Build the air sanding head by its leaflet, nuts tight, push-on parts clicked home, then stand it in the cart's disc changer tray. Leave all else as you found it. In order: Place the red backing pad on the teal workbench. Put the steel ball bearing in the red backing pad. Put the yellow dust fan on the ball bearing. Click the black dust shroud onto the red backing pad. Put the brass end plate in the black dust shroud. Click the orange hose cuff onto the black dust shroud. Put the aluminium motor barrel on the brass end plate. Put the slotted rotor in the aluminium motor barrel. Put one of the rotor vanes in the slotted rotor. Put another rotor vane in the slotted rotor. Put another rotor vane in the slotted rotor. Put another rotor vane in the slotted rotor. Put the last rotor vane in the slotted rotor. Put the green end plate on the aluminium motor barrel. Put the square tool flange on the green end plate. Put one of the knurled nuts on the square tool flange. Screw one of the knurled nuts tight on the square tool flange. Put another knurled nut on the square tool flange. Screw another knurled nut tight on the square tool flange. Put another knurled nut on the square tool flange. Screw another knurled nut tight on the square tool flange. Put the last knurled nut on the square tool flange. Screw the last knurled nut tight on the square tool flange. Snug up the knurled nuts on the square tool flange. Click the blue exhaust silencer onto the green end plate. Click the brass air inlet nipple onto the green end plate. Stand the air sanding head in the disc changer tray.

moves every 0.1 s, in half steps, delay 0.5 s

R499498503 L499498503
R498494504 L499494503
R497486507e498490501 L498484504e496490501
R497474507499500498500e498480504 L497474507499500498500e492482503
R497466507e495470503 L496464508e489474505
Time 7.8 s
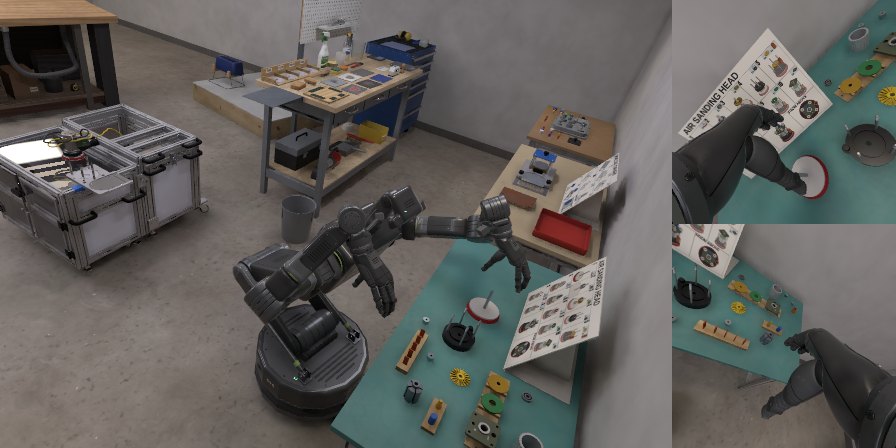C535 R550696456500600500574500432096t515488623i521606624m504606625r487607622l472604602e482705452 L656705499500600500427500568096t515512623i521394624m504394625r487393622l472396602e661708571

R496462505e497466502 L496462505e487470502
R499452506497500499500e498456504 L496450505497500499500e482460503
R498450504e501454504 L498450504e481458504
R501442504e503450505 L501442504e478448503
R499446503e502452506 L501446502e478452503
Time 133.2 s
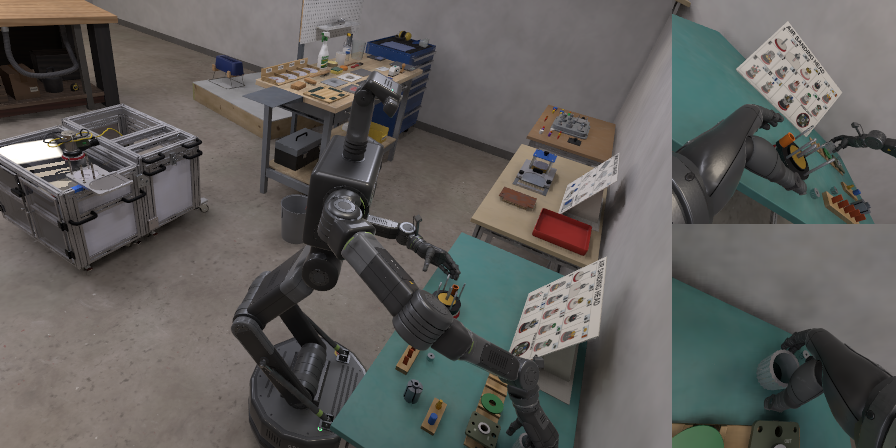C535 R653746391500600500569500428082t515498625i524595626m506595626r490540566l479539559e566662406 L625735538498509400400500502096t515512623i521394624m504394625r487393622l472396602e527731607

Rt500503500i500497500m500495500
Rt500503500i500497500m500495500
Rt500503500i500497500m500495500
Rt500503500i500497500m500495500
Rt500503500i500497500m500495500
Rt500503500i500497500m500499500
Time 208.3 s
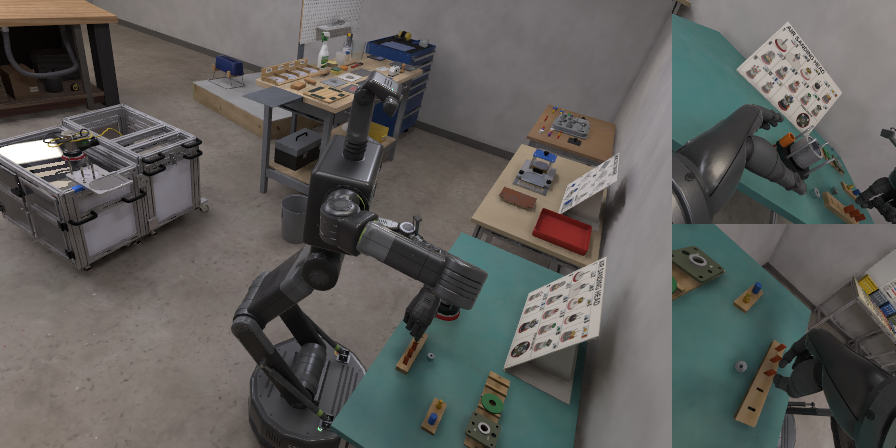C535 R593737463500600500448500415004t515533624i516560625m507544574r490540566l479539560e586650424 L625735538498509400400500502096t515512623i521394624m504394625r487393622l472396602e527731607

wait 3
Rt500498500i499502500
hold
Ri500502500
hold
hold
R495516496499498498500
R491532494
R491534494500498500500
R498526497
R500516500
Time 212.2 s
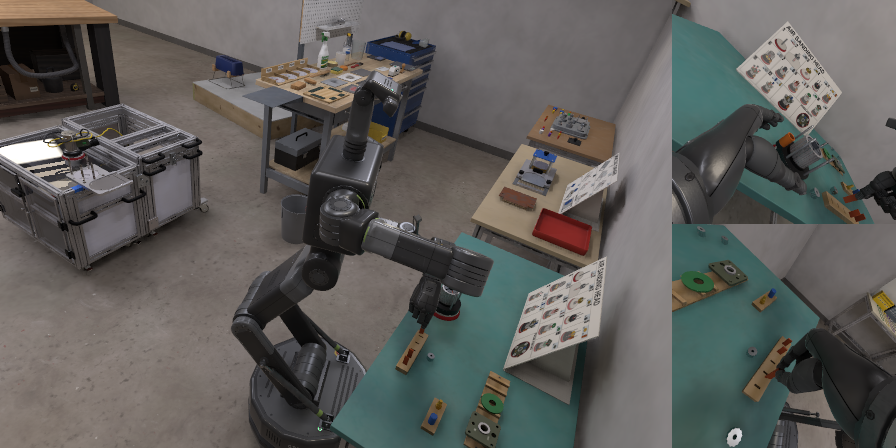C535 R599732474505600497466499406000t514541624i517553626m507544566r490540558l479540552e594647436 L625735538498509400400500502096t515512623i521394624m504394625r487393622l472396602e527731607

R538486561500470490500e510524532
R517516527501486494500e511554505
R504526502e508552497
R499516496
Rt505520491r500501500
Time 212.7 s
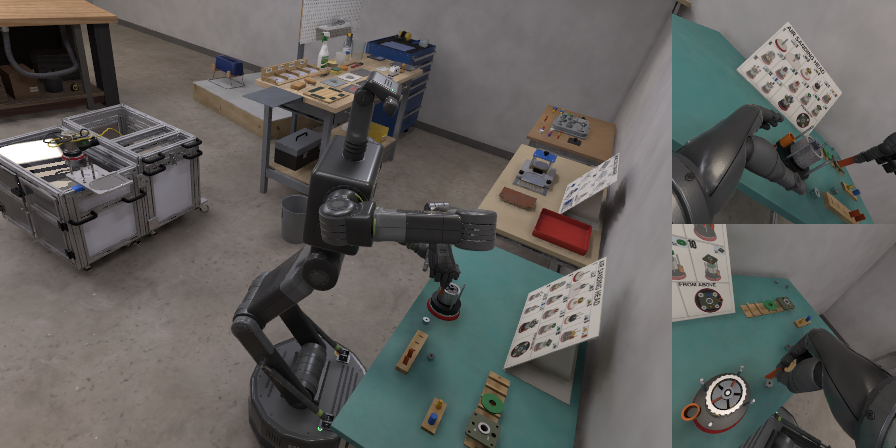C535 R615716502517599496508495400000t514541624i517553626m507545563r490542557l479541552e601637461 L625735538498509400400500502096t515512623i521394624m504394625r487393622l472396602e527731607

hold
hold
R499500498
hold
R498500497
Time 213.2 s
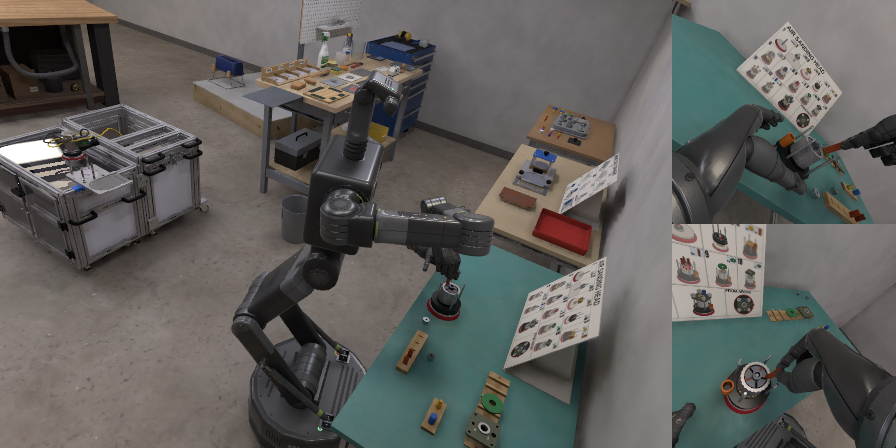C535 R620717510522598498522494403000t514541624i517553626m507545563r490542556l478542551e603645465 L625735538498509400400500502096t515512623i521394624m504394625r487393622l472396602e527730607

R498500497
hold
hold
hold
hold
Rt506520492
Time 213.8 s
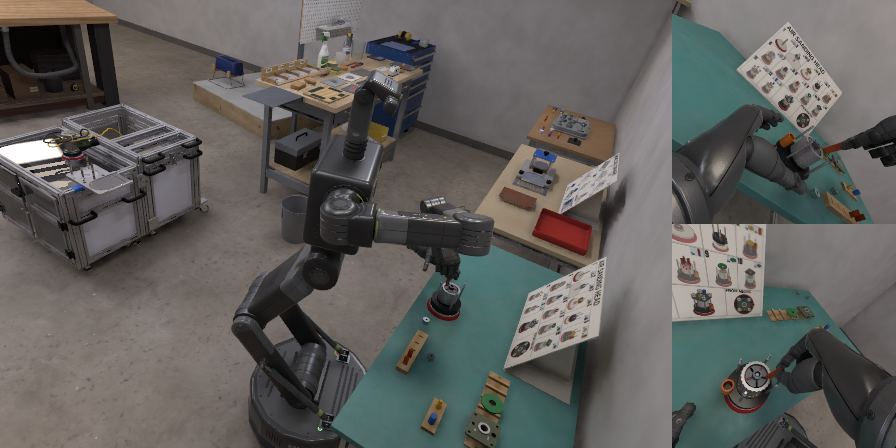C535 R620717511522598499522494403000t515541624i517553626m507545563r490543556l478542551e603645465 L625735538498509400400500502096t515512623i521394624m504394625r487393622l472396602e527730607

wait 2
R503504498497502499500e502512506
R506510498494504499500e503522508
R504512499e503528508
R504508499499502498500e502524499
R503506498
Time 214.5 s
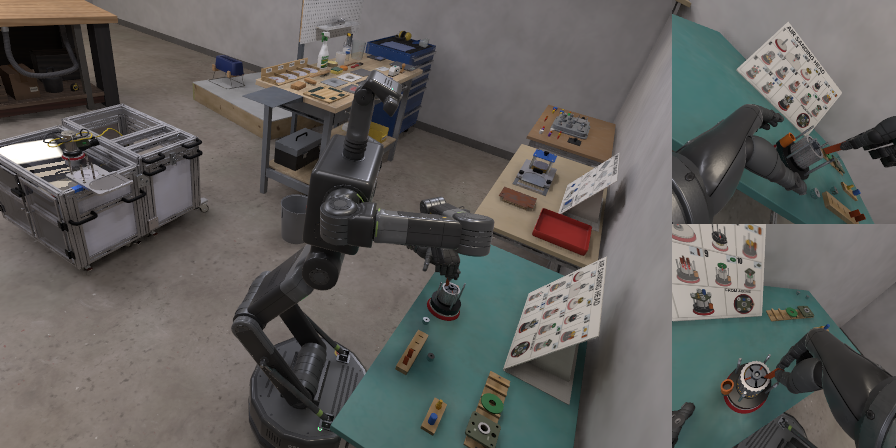C535 R620717510522598499522494403000t515541624i517552626m507545563r490543556l478542551e603645465 L625735538498509400400500502096t515512623i521394624m504394625r487393622l472396602e527730607

hold
hold
hold
hold
hold
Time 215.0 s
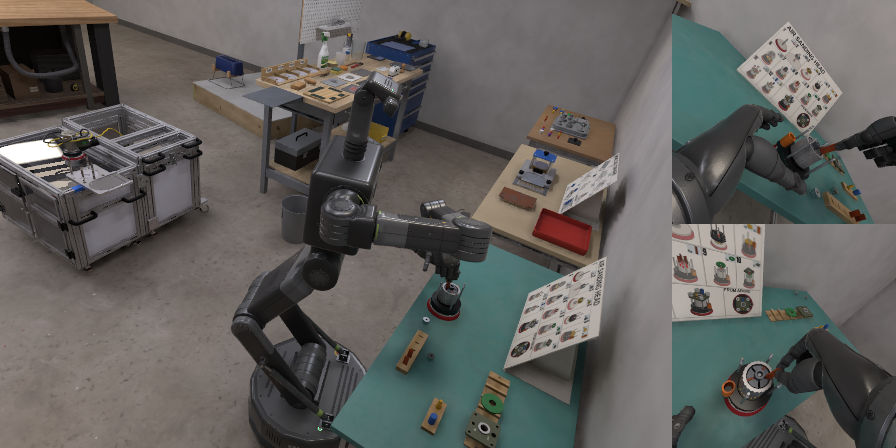C535 R621720511522597496520491402000t515541624i517552626m507545563r490543556l478542551e603650466 L625735538498509400400500502096t515512623i521394624m504394625r487393622l472396602e527731607

hold
R500500500498500501500e501510504
R501502502e501520504
R503506501e500524500
R501508497498500501500e500522500
R501506497e500514500
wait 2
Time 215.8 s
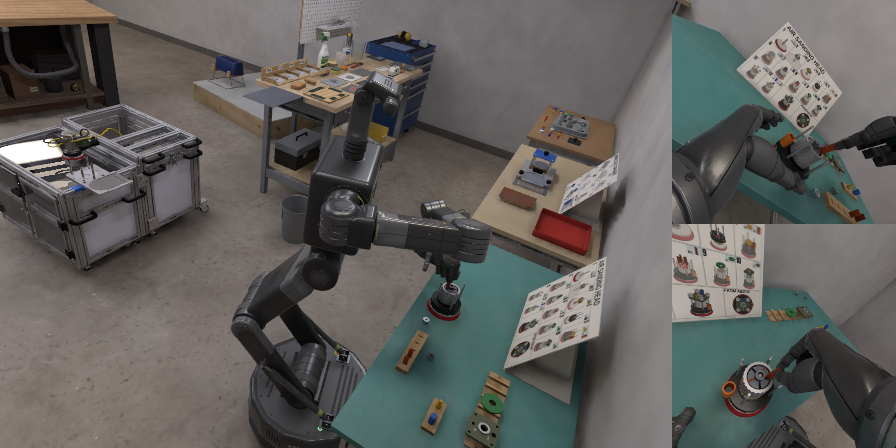C535 R621720511522597495520491402000t515541624i517552626m507545563r490543556l478542551e604651466 L625735538498509400400500502096t515512623i521394624m504394625r487393622l472396602e527731607

Rt507521491
hold
hold
hold
hold
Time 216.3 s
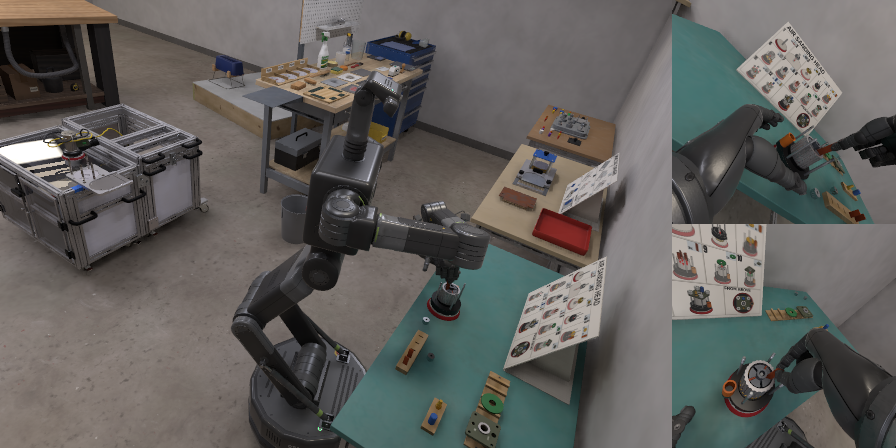C535 R622722511521597494520490403000t515541624i517552626m507545563r490543556l478542551e604655466 L625735538498509400400500502096t515512623i521394624m504394625r487393622l472396602e527731607

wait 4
R504500499496500508500
R508504502493498515500
R509512503493498517500
R507522503494500516500
R504528499497500509500
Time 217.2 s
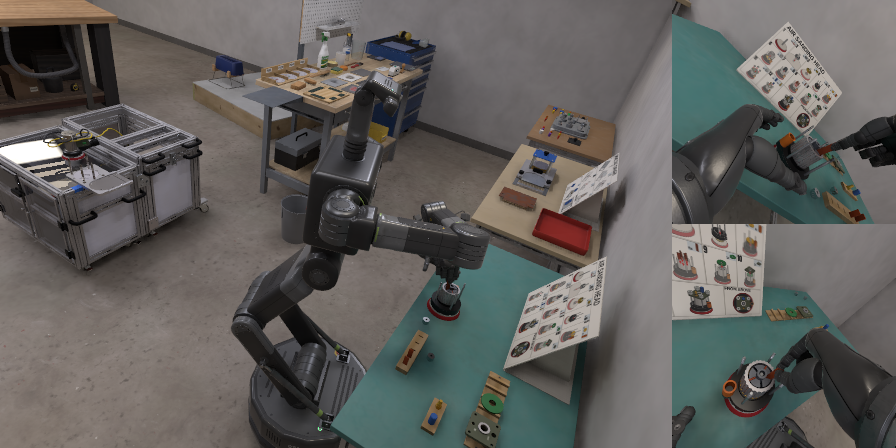C535 R622722511521597494520490402000t516541624i517552626m507545563r490543556l478542551e604655466 L625735538498509400400500502096t515512623i521394624m504394625r487393622l472396602e527731607

R501530497498500504500e499528506
R499518496
R499506498
hold
hold
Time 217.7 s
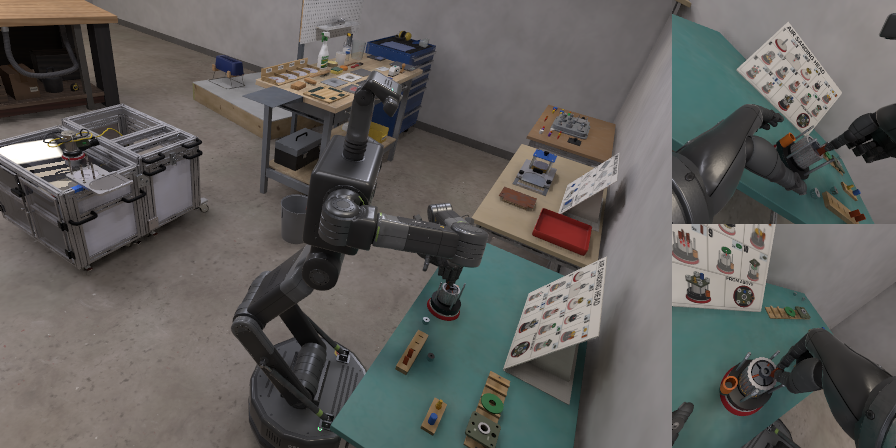C535 R623725512509599489521487403000t516541624i517552626m507545563r490543556l478542551e604657469 L625735538498509400400500502096t515512623i521394624m504394625r487393622l472396602e527731607

hold
Rt505516494i502484493
Rt502505498i501495498
Rt500499500i500501500
Ri500501500
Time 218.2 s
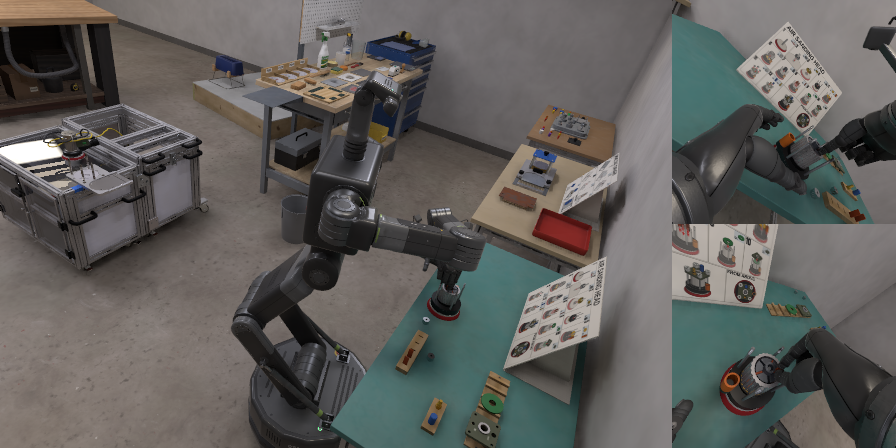C535 R623728511509599488522486403000t516541624i517552626m507545563r490543556l478542551e604660469 L625735538498509400400500502096t515512623i521394624m504394625r487393622l472396602e527731607

Rt500498500i499501500
Rt501498500i500502500
Rt500495500i499505499m500499502r500499501l500499501
Rt500495500m500499505r500499504
Rt499497500i499504500m500499504l501498505
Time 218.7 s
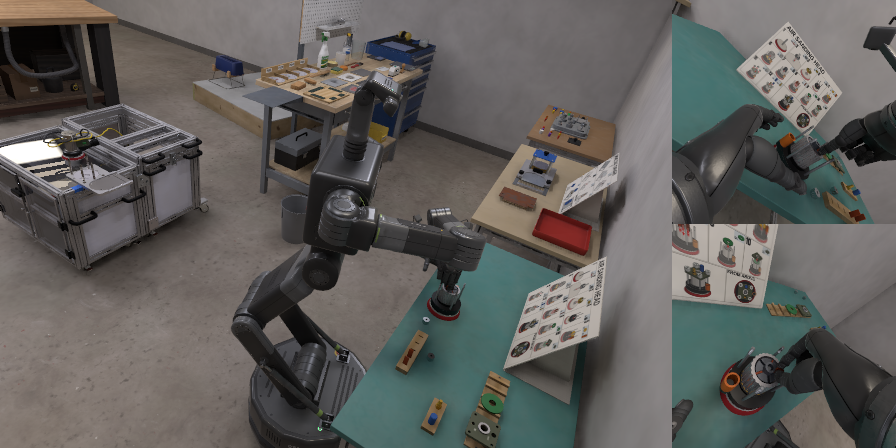C535 R623728511509599488522486403000t516539624i518554626m507545563r490543556l478542551e604660469 L625735538498509400400500502096t515512623i521394624m504394625r487393622l472396602e527731607

Rm500498505r500499507l501499504
Rm499500506l501498504
Rr500499505l501498503
Rt499499501m500501503r500500502l500499503
Ri499500500m500500502
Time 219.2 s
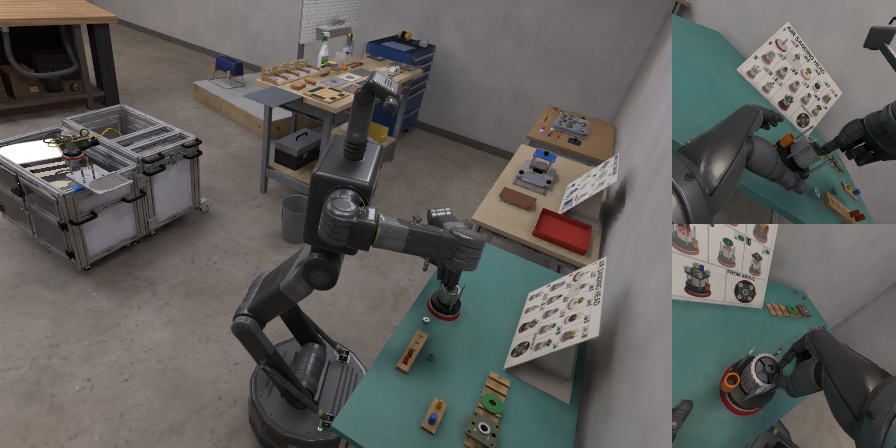C535 R623728511509599488522486403003t516534624i516559625m507544566r490542559l478541552e604660469 L625735538498509400400500502096t515512623i521394624m504394625r487393622l472396602e527731607

Rr500500501
R499496498t500496500i500502500l500501501
R499480498i500502500
R497460495501502502500i500501500e502462499
R485448474501510502500t500500499e500446478
R469450448504520502500t500501500e494432460
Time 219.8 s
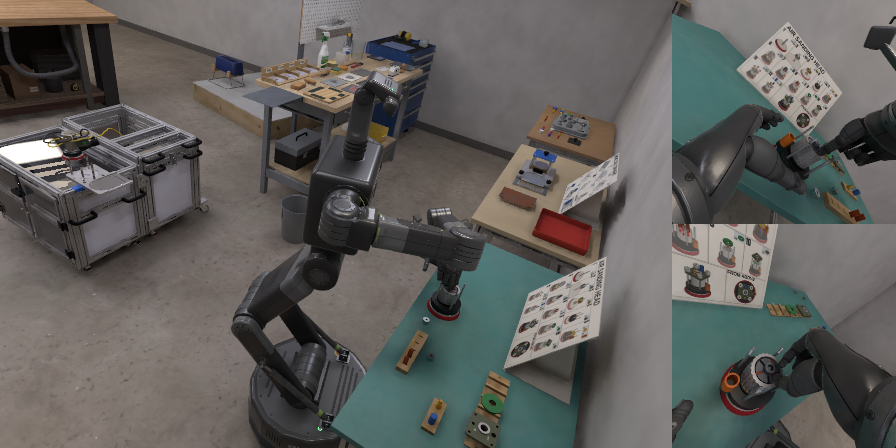C535 R623728511509599488522486403003t515534625i516561626m506544573r490541565l478538559e604660469 L625735538498509400400500502096t515512623i521394624m504394625r487393622l472396602e527731607

R452482417507532503500e488430440 Le499496498
R439514394508540504500e480434429
R431536383508546504500e475470411
R428536382508546504500e467502396
R425536384508546504500e456516384
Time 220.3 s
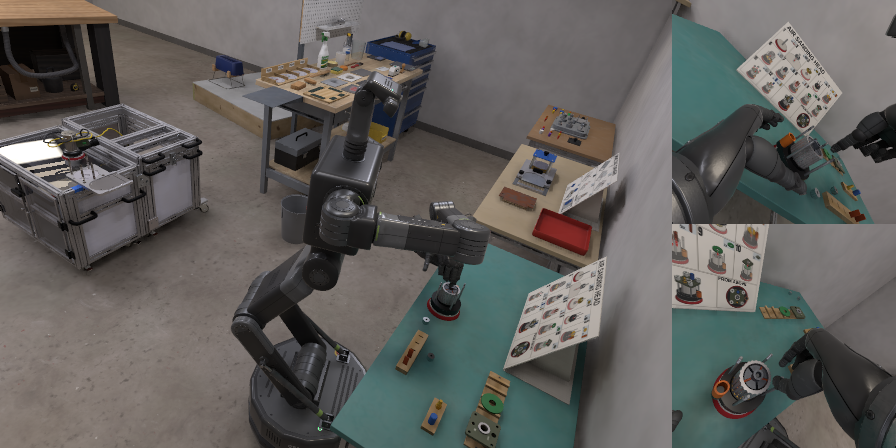C535 R621720508507599488517487402007t515531624i516562626m506544574r490540566l478539559e604653468 L625736538498509400400500502096t515512623i521394624m504394625r487393622l472396602e527731607

R428536392509544503500e446520387
R429536398508544502500e437520388
R438536411506538501500
R457534435504528502500e447530430
R475532457503518501500
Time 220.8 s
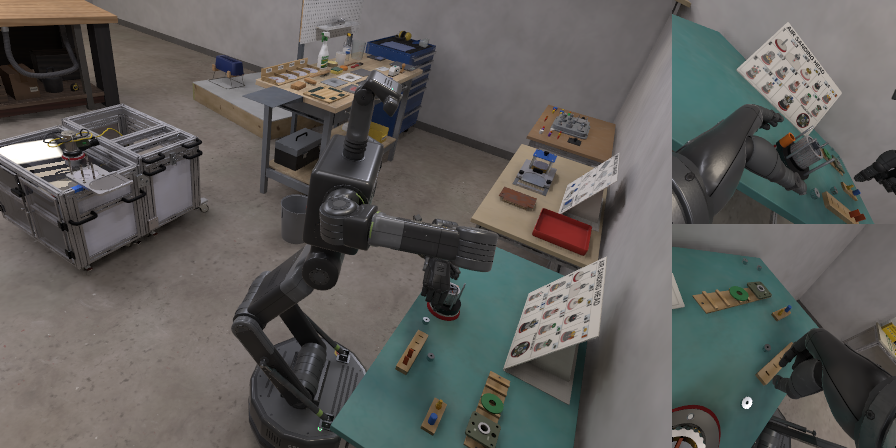C535 R604725481502600494481494402007t515531625i516562626m506544574r490540566l478539559e598642446 L625735538498509400400500502096t515512623i521394624m504394625r487393622l472396602e527730607

R492516478
hold
hold
hold
hold
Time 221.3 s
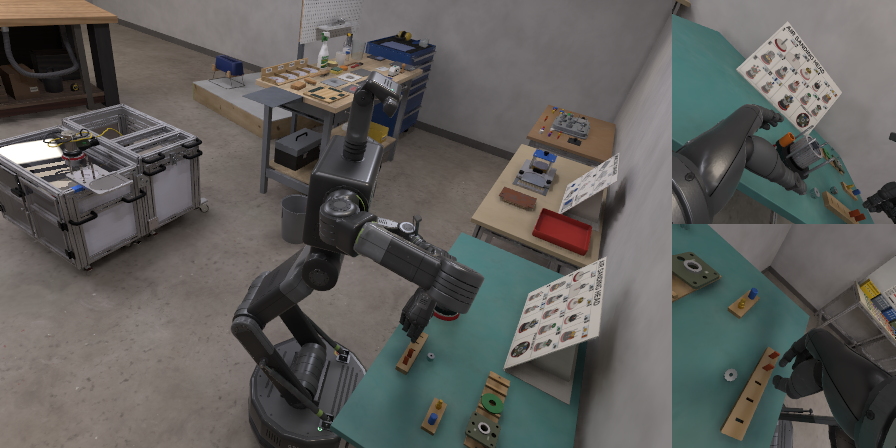C535 R589735458500600500450500414007t515531625i516562626m506544574r490540566l478539559e583649420 L625735538498509400400501502096t515512623i521394624m504394625r487393622l472396602e527731607

hold
R501500502
hold
hold
hold
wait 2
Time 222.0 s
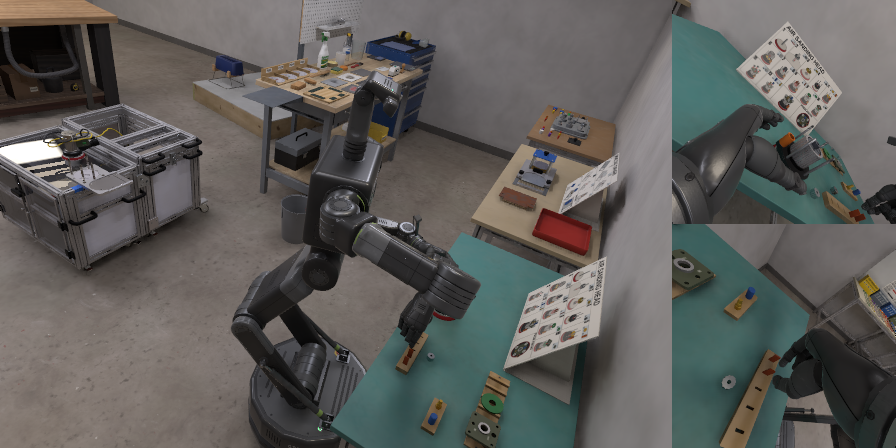C535 R588736457500600500448500414007t515531625i516562626m506544574r490540566l478539559e580650417 L625735538498509400400500502096t515512623i521394624m504394625r487393622l472396602e527731607

hold
R503516493501498502500
R504532488
R500534490
R501528497
R500516500
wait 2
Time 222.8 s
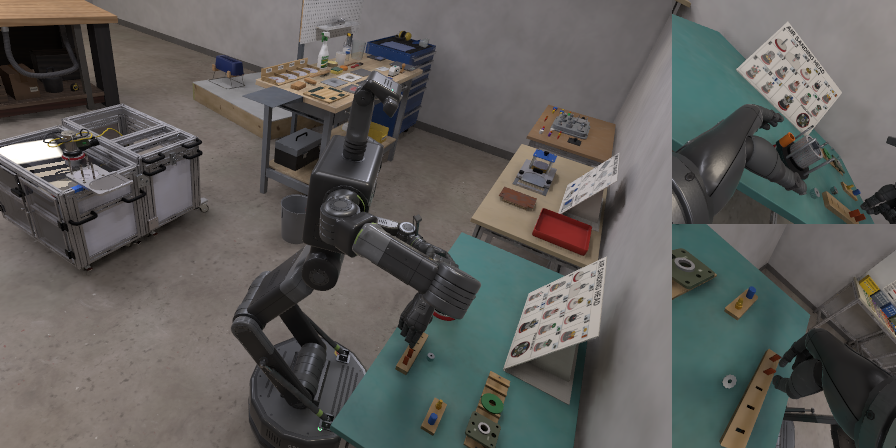C535 R589738456500600500449500414007t515531625i516562626m506544574r490540566l478539559e581651417 L625735538498509400400500502096t515512623i521394624m504394625r487393622l472396602e527731607

Rt500503500i500497500
Rt500506500i500495500
Ri500494500
Rt500506500i501494500
Rt500505500i501494500
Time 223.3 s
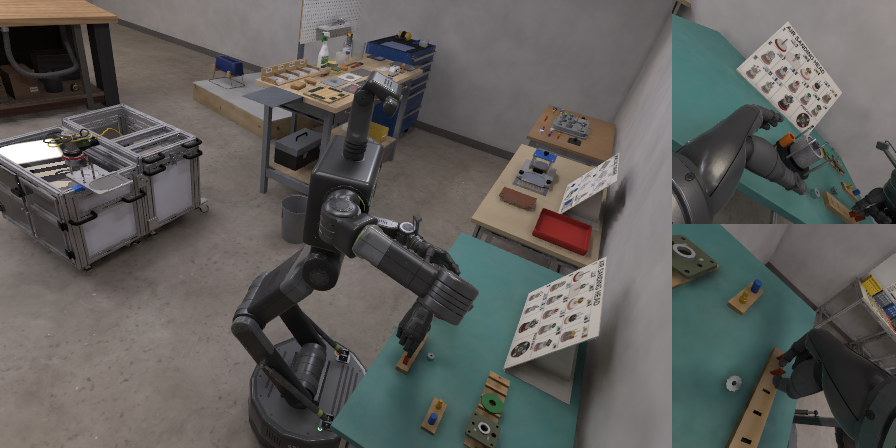C535 R589744455500600501449500414007t515531625i516562626m506544574r490540566l478539559e581655418 L625735538498509400400500502096t515512623i521394624m504394625r487393622l472396602e527731607

Rt500505500i501495500
Rt501505498i501494498
Rt501512495i502487495m500500498r500500497l501500498
Rt502520491i503480490m500500497
Rt503521491i504479490m500500497r500500497l501501497
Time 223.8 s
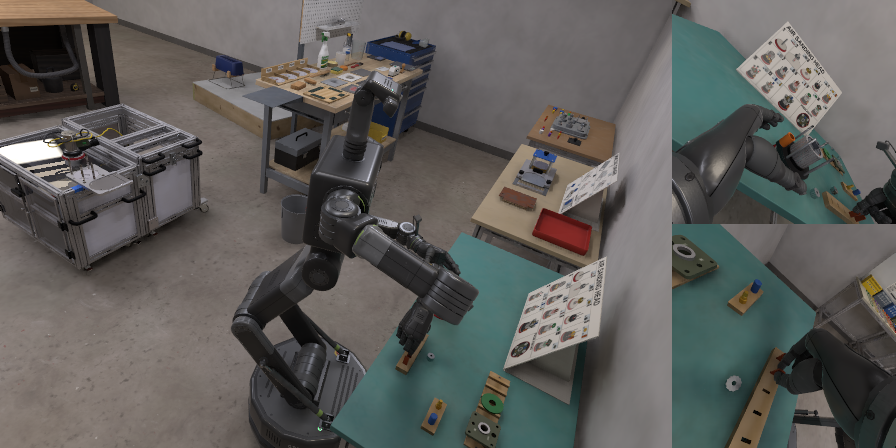C535 R589744455500600501449500414000t515538625i516555626m506544574r490540566l478539559e581655418 L625735538498509400400500502096t515512623i521394624m504394625r487393622l472396602e527731607

Rt502521491i503479490m500500497r500500497
Rm500500497r500500497l501500498
Rm500500497r500500497l500500498
Rm500500497r500500497l500500498
hold
